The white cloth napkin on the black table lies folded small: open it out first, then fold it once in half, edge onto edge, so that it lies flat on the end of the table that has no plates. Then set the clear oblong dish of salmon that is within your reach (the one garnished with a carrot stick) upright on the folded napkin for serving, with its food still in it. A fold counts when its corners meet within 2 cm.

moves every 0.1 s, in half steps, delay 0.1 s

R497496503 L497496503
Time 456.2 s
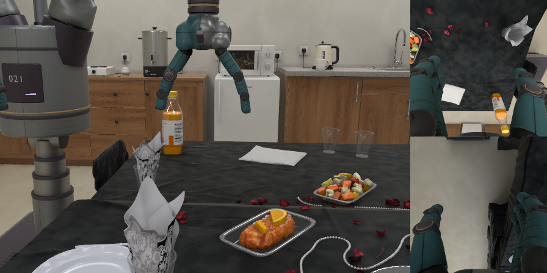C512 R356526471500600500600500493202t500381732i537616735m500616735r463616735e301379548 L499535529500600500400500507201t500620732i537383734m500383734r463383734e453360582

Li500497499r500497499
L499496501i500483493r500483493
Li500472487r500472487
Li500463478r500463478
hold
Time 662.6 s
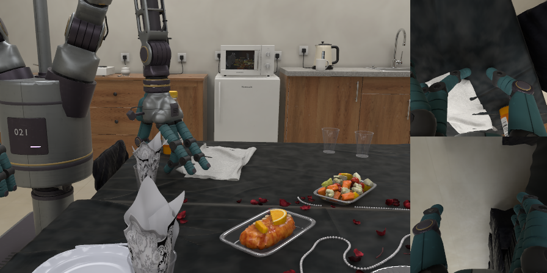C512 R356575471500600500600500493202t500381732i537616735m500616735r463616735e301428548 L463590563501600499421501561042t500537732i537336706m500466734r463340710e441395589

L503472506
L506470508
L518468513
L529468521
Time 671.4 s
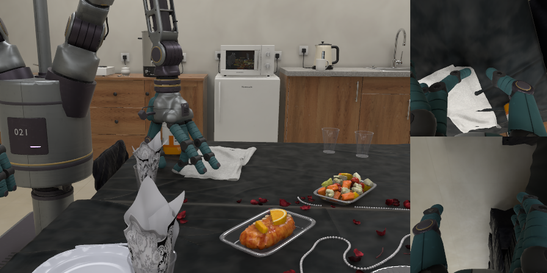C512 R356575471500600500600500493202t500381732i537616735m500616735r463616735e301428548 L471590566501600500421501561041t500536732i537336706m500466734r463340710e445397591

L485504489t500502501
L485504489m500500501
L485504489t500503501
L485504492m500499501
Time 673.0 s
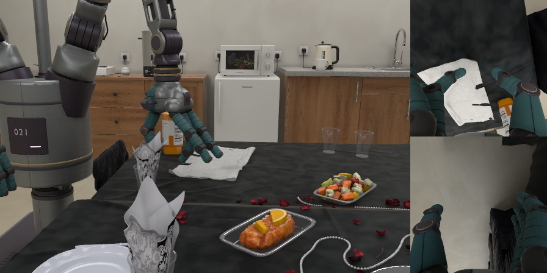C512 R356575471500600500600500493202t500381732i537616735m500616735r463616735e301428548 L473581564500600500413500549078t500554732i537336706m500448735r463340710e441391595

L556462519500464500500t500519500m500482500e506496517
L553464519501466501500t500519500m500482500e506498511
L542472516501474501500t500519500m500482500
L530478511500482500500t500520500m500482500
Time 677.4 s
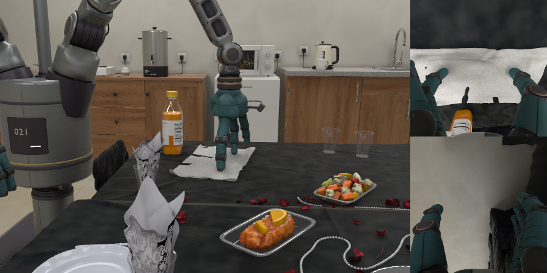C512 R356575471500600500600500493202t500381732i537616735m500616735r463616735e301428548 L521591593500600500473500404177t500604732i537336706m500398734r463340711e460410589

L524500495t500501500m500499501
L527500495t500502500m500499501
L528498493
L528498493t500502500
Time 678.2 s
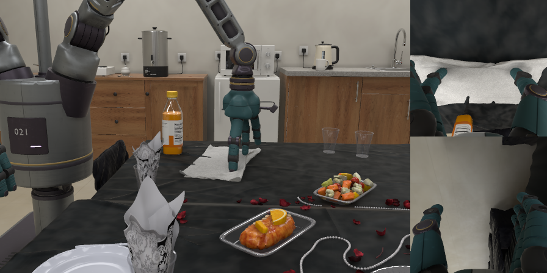C512 R356575471500600500600500493202t500381732i537616735m500616735r463616735e301428548 L531591590499600501473500404184t500608732i537336706m500395735r463340711e463415587

Lm500502501
hold
Lt500497501i500501501m500504501r500496496
Lt500494502i500507506m500508502r500499499
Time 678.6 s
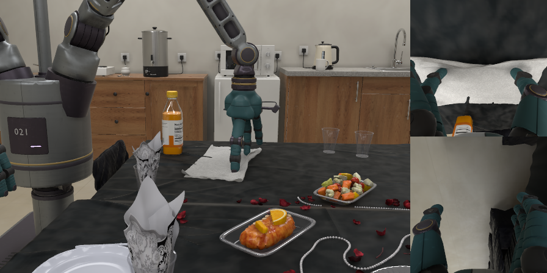C512 R356575471500600500600500493202t500381732i537616735m500616735r463616735e301428548 L532591589499600501473500404185t500608732i537336706m500395735r463340711e463416586

L500496500t500493502i500508507m500510502r500499500
L499486501t500496502i500505504m500507502r500497497
L496474502t500501500i500498498m500500501r500495495
L485456505t500506499i500494495m500493499r500495495
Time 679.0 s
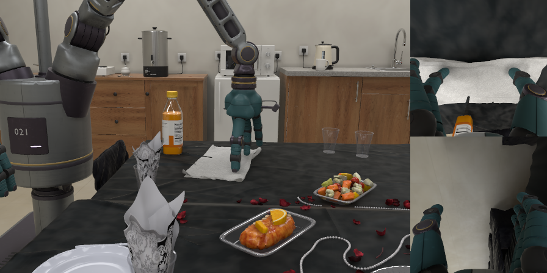C512 R356575471500600500600500493202t500381732i537616735m500616735r463616735e301428548 L532589589499600500473500404174t500604733i537342712m500401736r463340710e462414587

L472444510i500494495m500493498
L464442513t500504499
L466448510m500498499
L478468507
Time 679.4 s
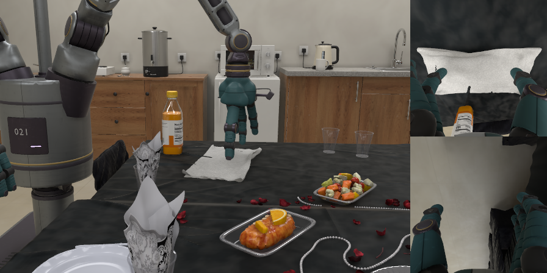C512 R356575471500600500600500493202t500381732i537616735m500616735r463616735e301428548 L527579591501600499473499404186t500609732i537337707m500394735r463336707e457406591

L492486503
hold
hold
L502520507
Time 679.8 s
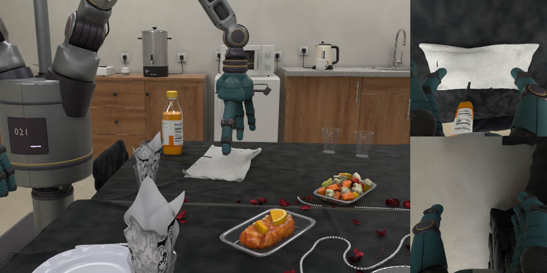C512 R356575471500600500600500493202t500381732i537616735m500616735r463616735e301428548 L525577591500600499473499404187t500609732i537336707m500394735r463336707e455403592

L508542512
L513556515
L512550514
L506534511
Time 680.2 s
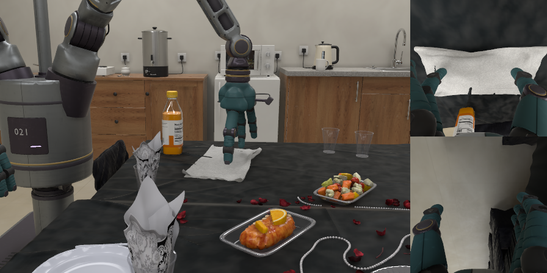C512 R356575471500600500600500493202t500381732i537616735m500616735r463616735e301428548 L527586593499600500472500404187t500610732i537336707m500394735r463336707e460409590

R497496503 L500518506
L499506501
L497504500
L500500500
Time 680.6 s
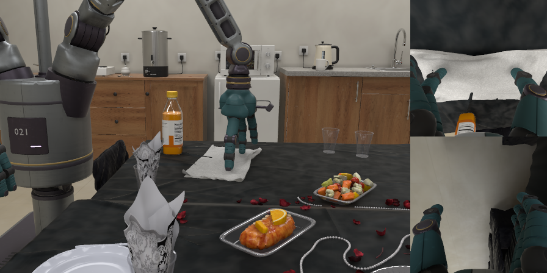C512 R356575471500600500600500493202t500381732i537616735m500616735r463616735e301428548 L528591594499600500473500404187t500610732i537336707m500393734r463336707e463413590

L503500500t500501500m500499500
L510500498
L515500495499502499500t500501500m500499501
L518498495t500501500
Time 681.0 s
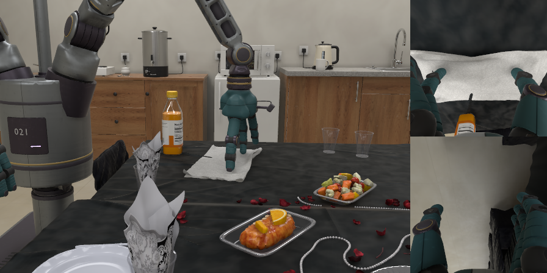C512 R356575471500600500600500493202t500381732i537616735m500616735r463616735e301428548 L529591593500600500472500404191t500611732i537336707m500391734r463336707e463414589

L515498495
L514498497
L511498497499502499500
L507498498m500502500
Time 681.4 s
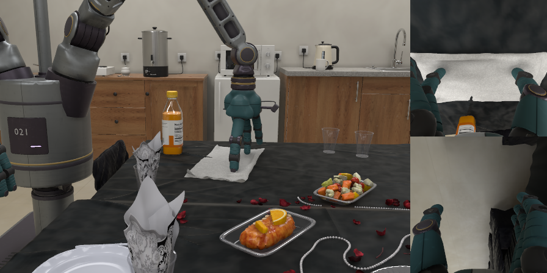C512 R356575471500600500600500493202t500381732i537616735m500616735r463616735e301428548 L532591592500600500472500404193t500612732i537336707m500390735r463336707e464415588

Lt500501500m500501500
L500492500
L499480501
L499464501m500500501
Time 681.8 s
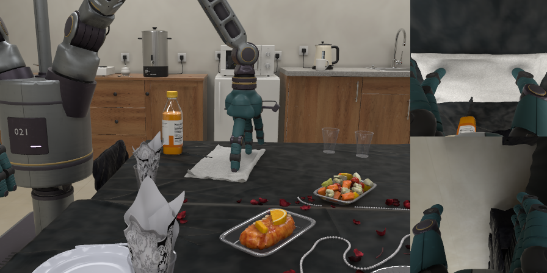C512 R356575471500600500600500493202t500381732i537616735m500616735r463616735e301428548 L533590592500600500471500404193t500613732i537336707m500391734r463336707e464415588

L496448504
L490436505
L486434506m500500499
L490456505m500500499
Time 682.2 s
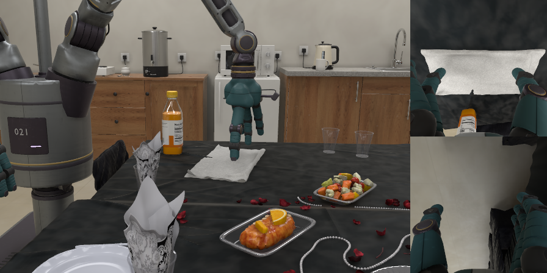C512 R356575471500600500600500493202t500381732i537616735m500616735r463616735e301428548 L532578592501600499471499404194t500613731i537336707m500391735r463336707e458406592

L494482503500500503500
hold
hold
hold
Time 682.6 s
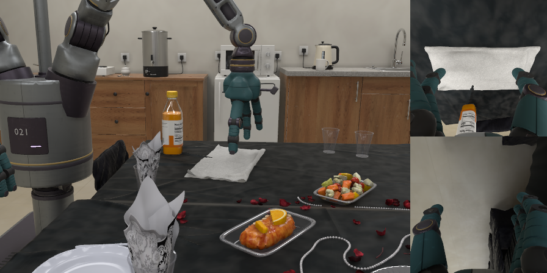C512 R356575471500600500600500493202t500381732i537616735m500616735r463616735e301428548 L531576592500600499471499404194t500613731i537336707m500390734r463336707e457405593

hold
hold
L500494503
hold
hold
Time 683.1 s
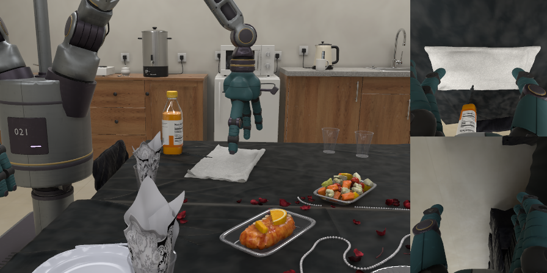C512 R356575471500600500600500493202t500381732i537616735m500616735r463616735e301428548 L531576593500600499471499404194t500613731i537336707m500390734r463336707e457405593

hold
L487496496500508500500
L474498490500518500500
L458498484500526500500
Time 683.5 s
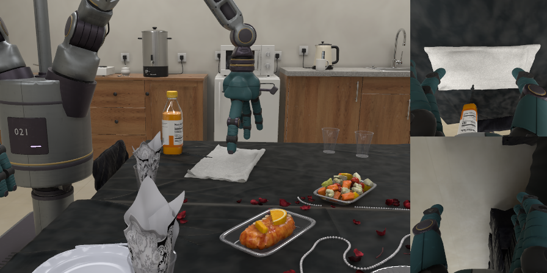C512 R356575471500600500600500493202t500381732i537616735m500616735r463616735e301428548 L529576592500600499465499406194t500613732i537336707m500390734r463336707e457404593

L445498480500532500500
L442496477500536500500
L442496477500538500500
L442498477500536503500
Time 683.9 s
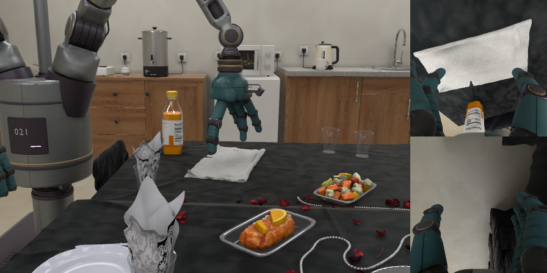C512 R356575471500600500600500493202t500381732i537616735m500616735r463616735e301428548 L519576588500600499445500416194t500613732i537336707m500390734r463336707e453400595

L444498476500536503500
L444498476500536503500
L444498476499536501500
L442498477500534503500
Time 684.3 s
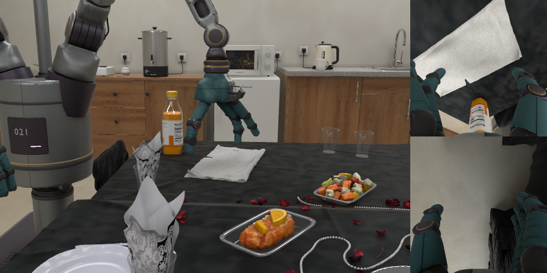C512 R356575471500600500600500493202t500381732i537616735m500616735r463616735e301428548 L507577582500600500424499435194t500613732i537336707m500390734r463336707e449396596

L441498479500534503500
L444496479500536503500
L442496477499536501500
L442498477500536503500
